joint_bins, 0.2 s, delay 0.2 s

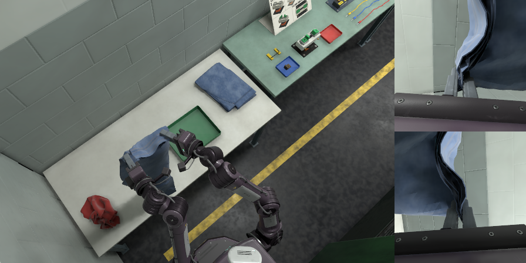R joints 159 6 -118 36 -58 34 39, 613 -80 1066, 91 30 -29, 30 1 95, 7. L joints 155 -10 -133 16 -64 42 38, 623 79 1065, 95 -9 -31, -31 1 -95, 8. Torso joints 933. Base. Camera 211 113 2206, 27 -24 -93, -64 -77 1

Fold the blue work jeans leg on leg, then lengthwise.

128 128 128 128 128 128 128 12 128 128 128 128 128 128 128 12 128 128 128 128
